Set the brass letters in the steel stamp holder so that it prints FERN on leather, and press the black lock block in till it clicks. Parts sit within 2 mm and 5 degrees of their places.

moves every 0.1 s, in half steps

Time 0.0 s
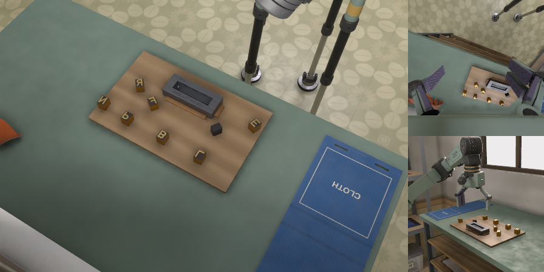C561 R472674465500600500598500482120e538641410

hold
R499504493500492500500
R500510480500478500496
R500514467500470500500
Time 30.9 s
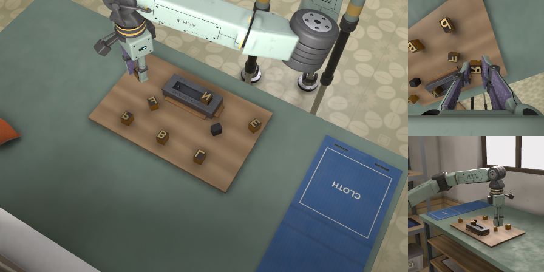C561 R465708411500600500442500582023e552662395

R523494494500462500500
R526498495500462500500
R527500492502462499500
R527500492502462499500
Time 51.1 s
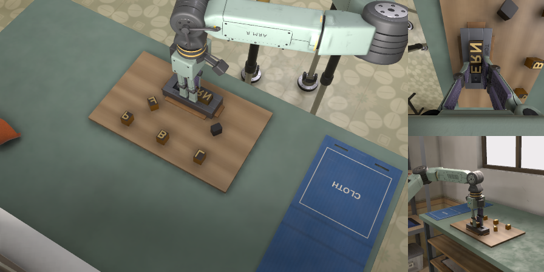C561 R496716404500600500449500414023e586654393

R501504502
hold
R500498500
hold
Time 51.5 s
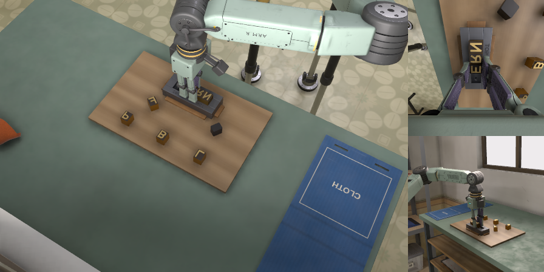C561 R496716404500600500449500414023e586654393

hold
hold
hold
hold
R503500500
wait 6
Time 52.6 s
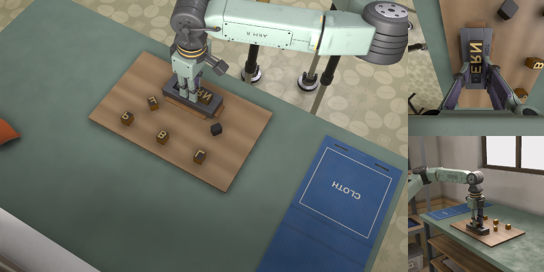C561 R496716404500600500449500414023e586654393

R502500499500500500515
R502500499500500500512
hold
hold
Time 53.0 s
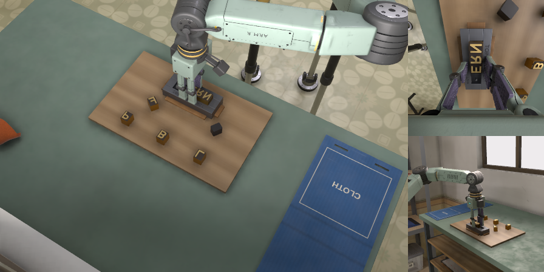C561 R496716404500600500449500414036e586654393

hold
hold
R498496501
R498492501
R500488500
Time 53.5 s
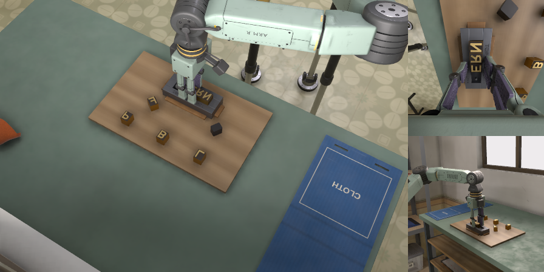C561 R496715404500600500449500414035e586654393

R502484499
R503478500
R501474502
R500480500
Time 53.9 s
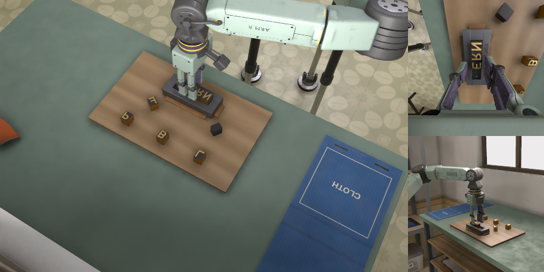C561 R496711404500600500449500414035e586652394

hold
R500498500
hold
hold
R496500498500514500500
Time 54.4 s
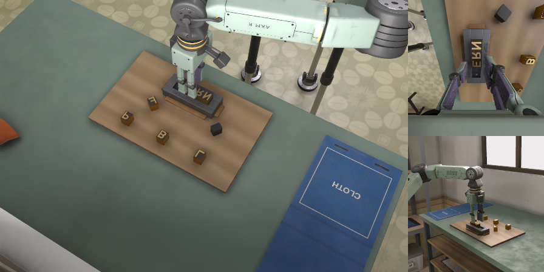C561 R496709404500600500449500414035e586651394

R490498497500530500500
R488498497500538500500
R488498497500538500500
R486498496500538500500
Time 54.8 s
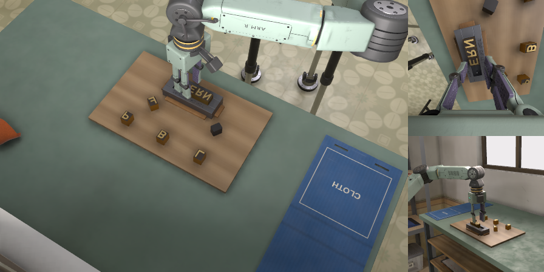C561 R494709404500600500430500428035e584653393

R485498494500538500500
R485498497500538500500
R483496498500538500500
R482498496500538500500
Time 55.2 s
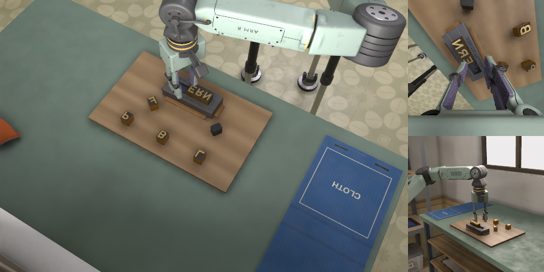C561 R491708403500600500413500450035e580655393

R482500496500538500500e481516495
R479500496498538501500e481518495
R479500496498536501500
R479500496500536500500
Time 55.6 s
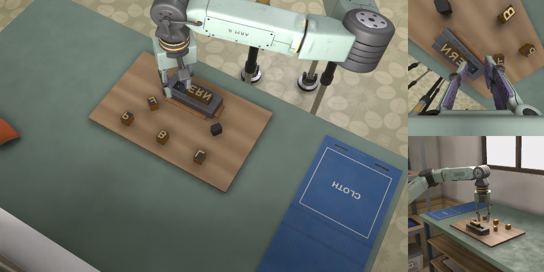C561 R487708402500600500403500476035e576659392

R481500495500538500500
R479500496500538500500
R481500495500536500500
R478502495500538500500
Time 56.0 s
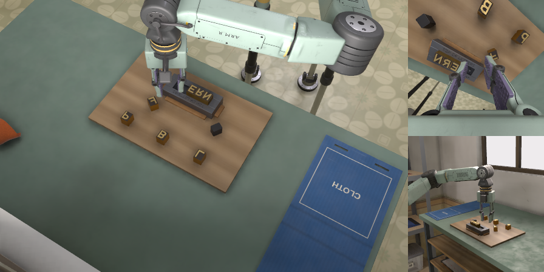C561 R483708401500600500400500502035e571660391

R477502493500538500500
R478502495500536500500
R479502496498538501500
R479502496498538501500
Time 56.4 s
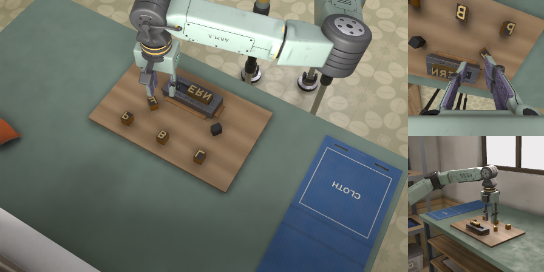C561 R478709400500600500405500530035e567662392

R479500496500538500500
R481500495500538500500
R483500495500538500500
R485504497500538500500
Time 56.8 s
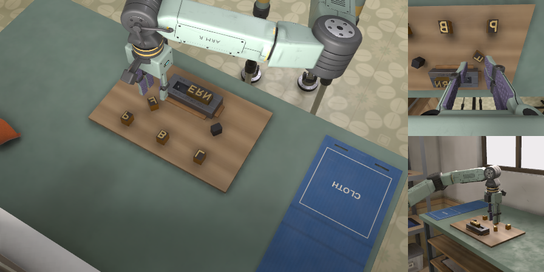C561 R474709399500600500416500555035e562663392

R486508498500536500500
R490514500498536501500
R496514501498538501500
R500514500500538500500
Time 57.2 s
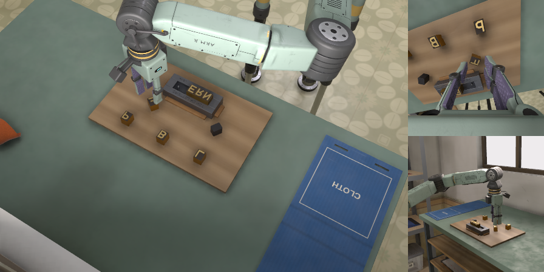C561 R472711399500600500434500576035e561666392

R502512499500536500500
R500512500500536500500
R500510500501536502500e502518496
R500506500500522500500e500514497
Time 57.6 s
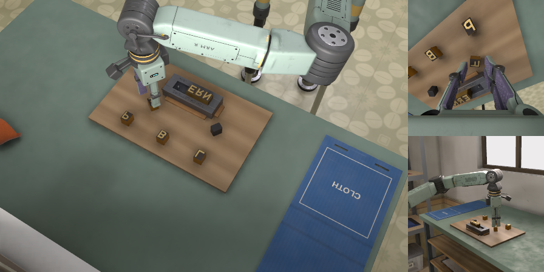C561 R472714399500600500457500590035e561668391

R500502500500508500500
hold
R500500500
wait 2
R499502498
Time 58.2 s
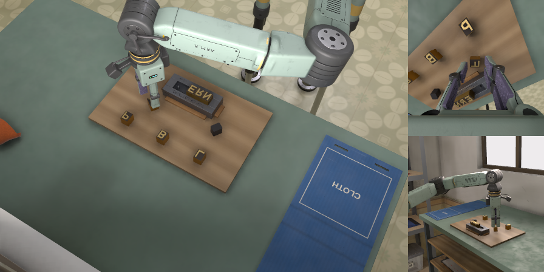C561 R472714399500600500460500592035e561669391

R499506496
R499510496500502500500
R500510497
R500510500
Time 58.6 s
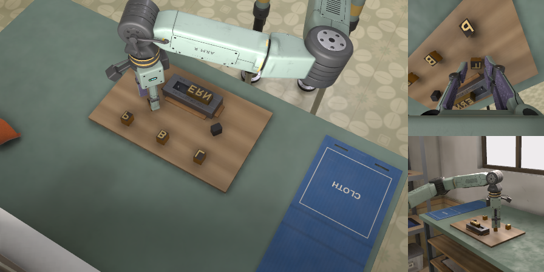C561 R472716398500600500461500592035e561670391

R500512500
R500512500
R500512500
R500512500
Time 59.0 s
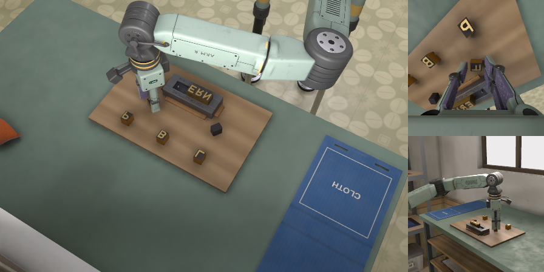C561 R472718398500600500461500592035e561671391

R499512498
R499510498
R500508500
hold
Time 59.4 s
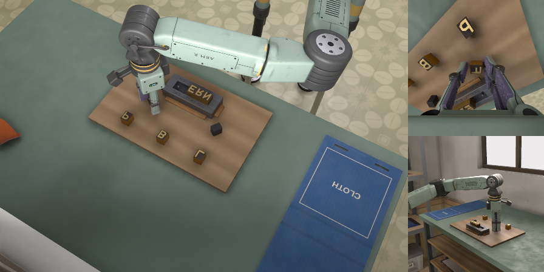C561 R472720398500600500461500592035e561672391

hold
R500500500500500500483
hold
hold
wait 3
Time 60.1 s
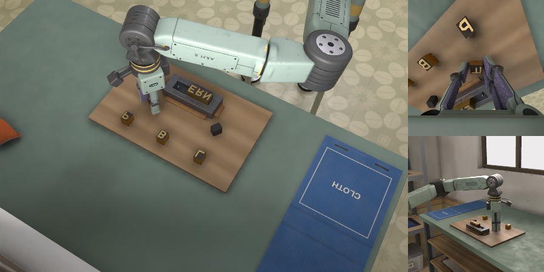C561 R472720398500600500461500592028e561672391

hold
hold
hold
hold
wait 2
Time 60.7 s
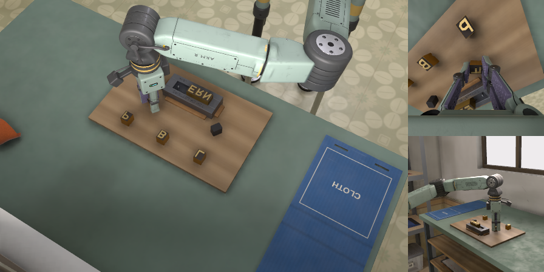C561 R472720398500600500461500592023e561672391

R500494500
R500486500
R498480501
R500476503
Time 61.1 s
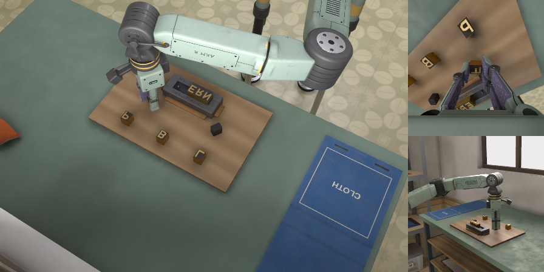C561 R472718398500600500461500592023e561671391

R501474502
R500472500500496500500
R500478500500484500500
R500484500500470500500
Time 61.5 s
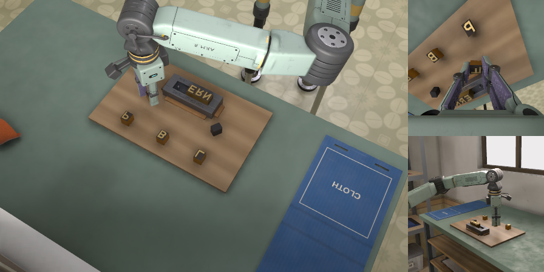C561 R472713398500600500454500589023e560668391

R500490500500462500500
R500490500500462500500
R500488500500462500500
R500486500500460500500
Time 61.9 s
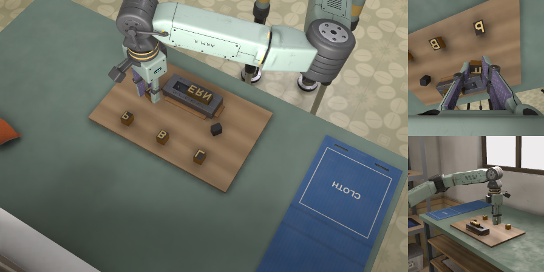C561 R472710398500600500431500572023e561666392

R500486500500460500500
R500486500500462500500
R503484500500462500500
R507486502500462500500
